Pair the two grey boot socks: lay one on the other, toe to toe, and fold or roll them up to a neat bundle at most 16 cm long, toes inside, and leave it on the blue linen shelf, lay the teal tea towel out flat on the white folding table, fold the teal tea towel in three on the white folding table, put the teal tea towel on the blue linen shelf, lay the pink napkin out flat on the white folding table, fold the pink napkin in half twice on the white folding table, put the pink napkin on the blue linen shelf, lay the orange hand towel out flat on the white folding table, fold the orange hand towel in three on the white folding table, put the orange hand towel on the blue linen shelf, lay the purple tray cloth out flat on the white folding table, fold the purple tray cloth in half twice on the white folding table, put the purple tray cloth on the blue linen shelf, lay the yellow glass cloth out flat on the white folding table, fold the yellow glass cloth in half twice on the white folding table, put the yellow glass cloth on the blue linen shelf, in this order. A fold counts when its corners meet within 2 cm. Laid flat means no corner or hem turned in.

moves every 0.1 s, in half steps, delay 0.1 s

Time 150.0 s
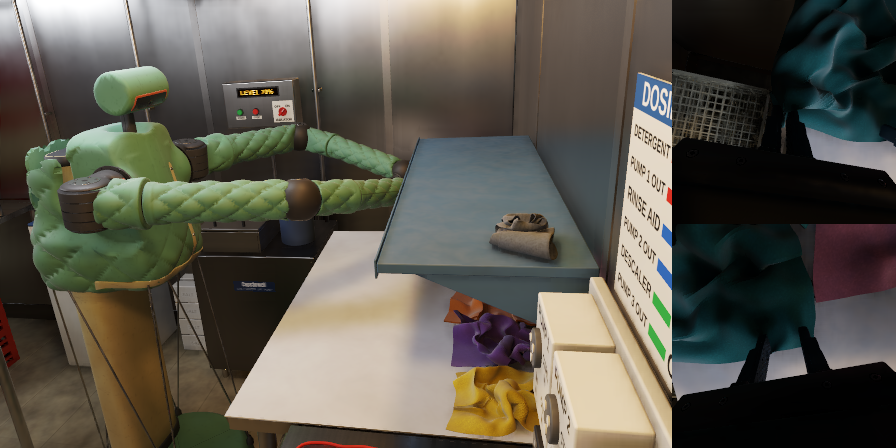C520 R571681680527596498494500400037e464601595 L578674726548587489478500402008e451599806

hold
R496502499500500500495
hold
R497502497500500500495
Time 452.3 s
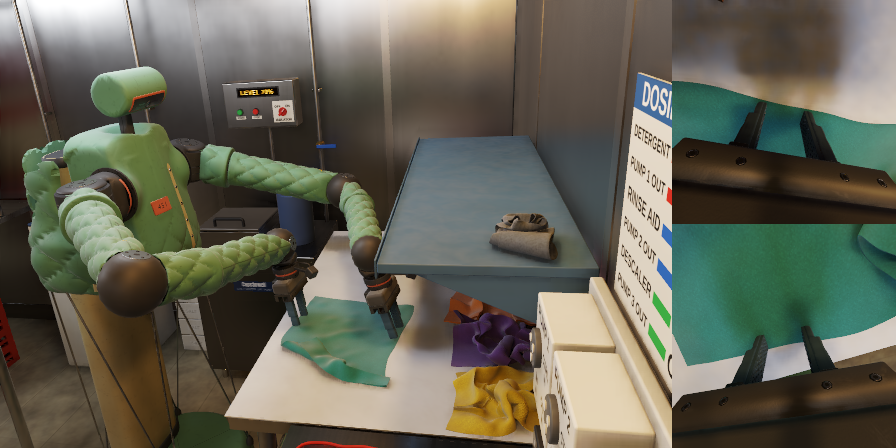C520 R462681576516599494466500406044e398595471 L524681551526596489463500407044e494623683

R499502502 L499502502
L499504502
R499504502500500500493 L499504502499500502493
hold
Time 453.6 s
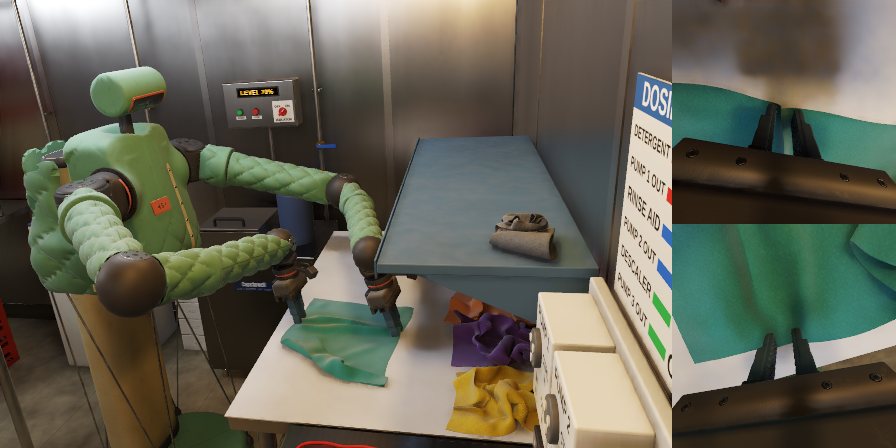C520 R462681576516599494466500406020e398595471 L524681551526596489463499407020e494624682

hold
R499502502500500500494 L497502503500500500494
hold
R499502504500500500496 L499502502500500500497
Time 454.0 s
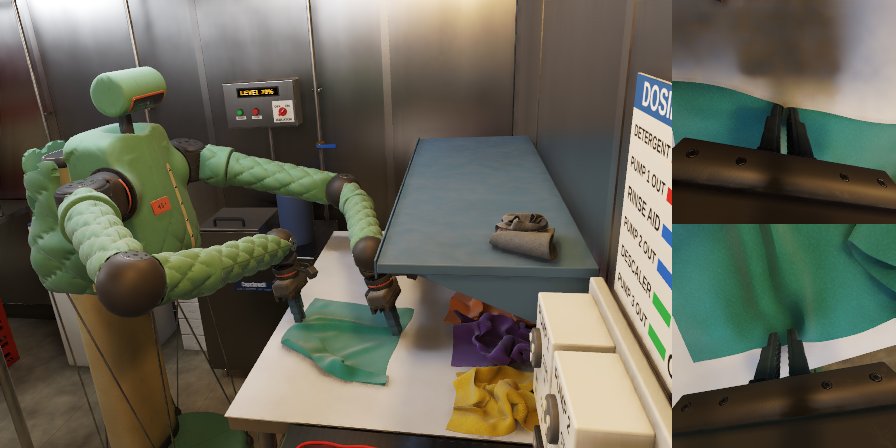C520 R462681576516599494466500406011e398595470 L524681551526596489463500407009e494624682

hold
R497504503500500500495
hold
R497502503
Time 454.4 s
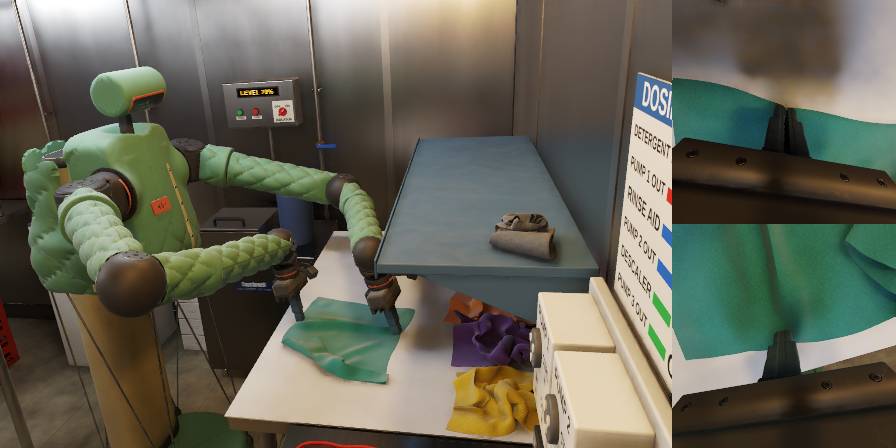C520 R462681576516599494466500406000e398595470 L524681551526596489463500407003e494624682

hold
L499504504
hold
L497502503
R499504502
hold
R497502503 L499504502
hold
L497502503
hold
R500504503
hold
R497502503 L499504502
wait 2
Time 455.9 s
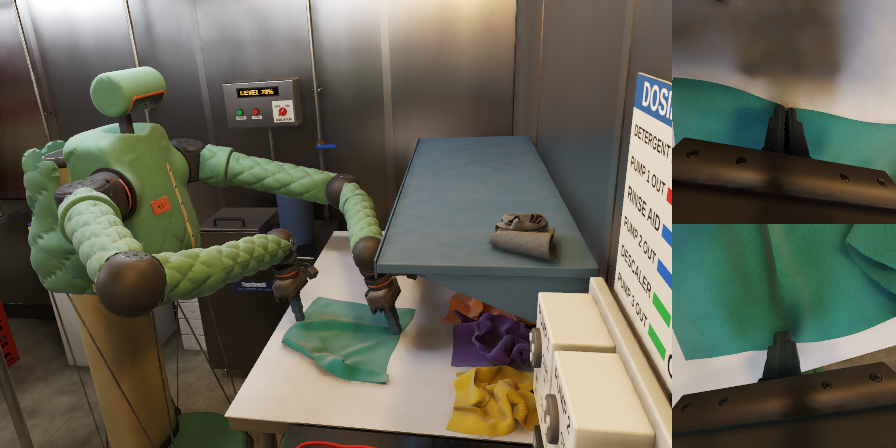C520 R462681576516599494466500406000e398595470 L524681551526596489463500407003e494624682

L497502503
R499504502
hold
R497502503
L499504502
hold
hold
L497502503
R499504502
hold
hold
R497502503 L499504502
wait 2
R500504503 L497502503
hold
R497502503
L499504502
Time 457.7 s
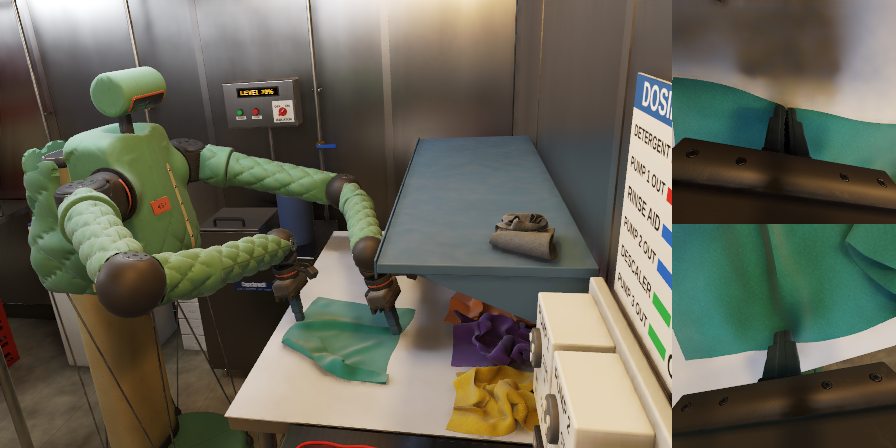C520 R462681576516599494466500406000e398595470 L524681551526596489463500407003e494624682

hold
L497502503
hold
R499504502
hold
R497502503 L499504502
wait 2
R500504503
L497502503
R497502503
hold
L499504502
hold
R499504502 L497502503
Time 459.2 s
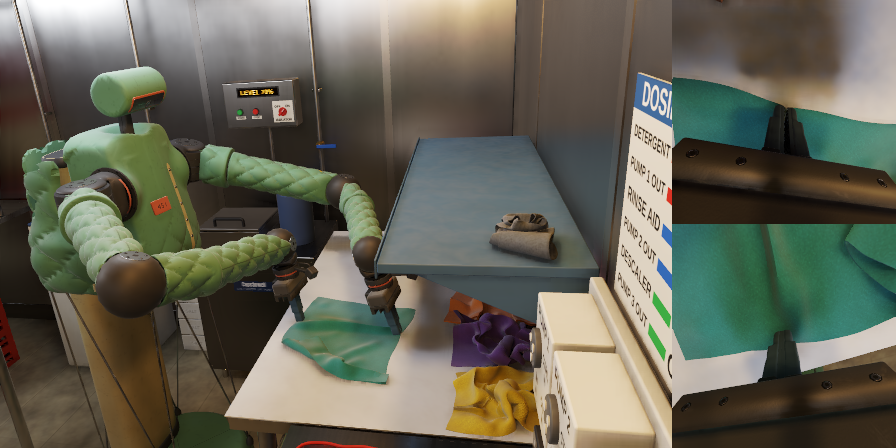C520 R462681576516599494466500406000e398595470 L524681551526596489463500407003e494624682

hold
hold
R497502503 L499504502
hold
hold
L497502503
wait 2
R500496503498500499514
R500492503498500499509
R500490503
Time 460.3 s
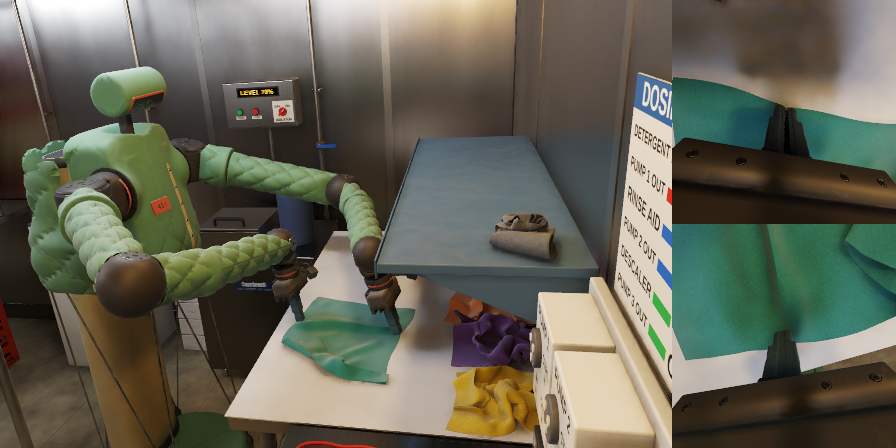C520 R462681576516599494466500406004e398595470 L524681551526596489463500407003e494624682

R500488503498500499508
R502490501498500496500
R504492498498502496528
R505494497498504496500
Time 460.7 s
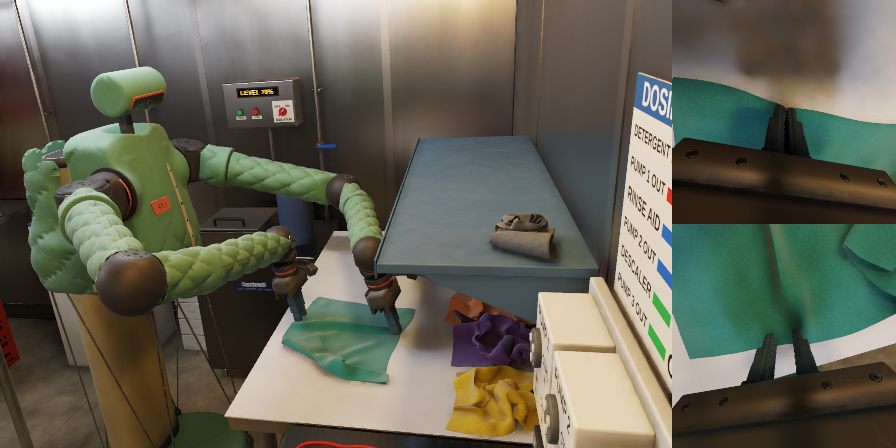C520 R462680576517598493466500406022e398594470 L524681551526596489463500407003e494624682

R508496497498504496510
R507498498498502496500
R504500498
R502502501498500499500
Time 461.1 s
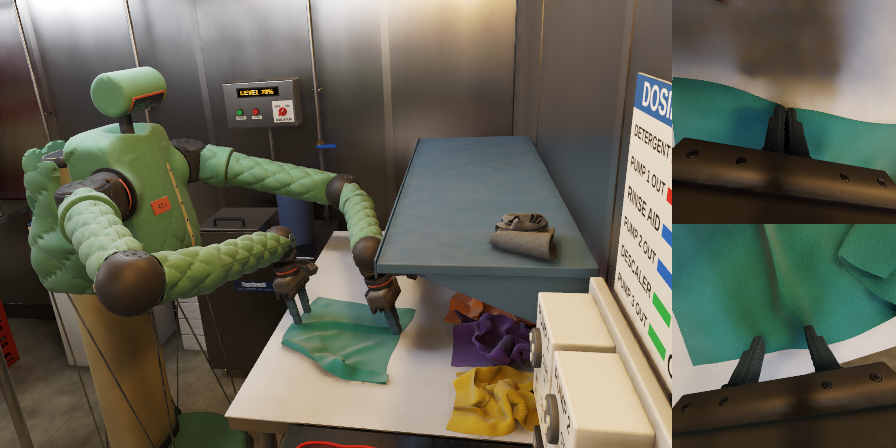C520 R464679574520598492464500407050e398594470 L524681551526596489463500407003e494624682

R499504502
R497506503
R497506503
R499504502
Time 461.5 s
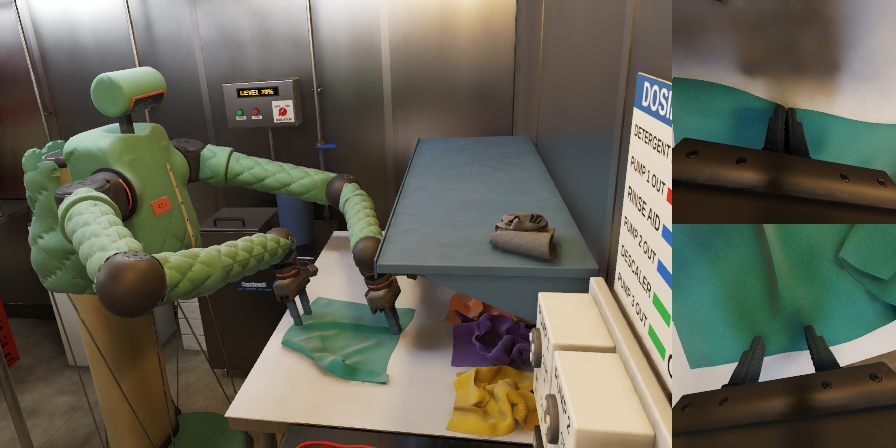C520 R464681574521597491464499407050e398595470 L524681551526596489463500407003e494624682

hold
hold
hold
hold
R500502503
R500504503
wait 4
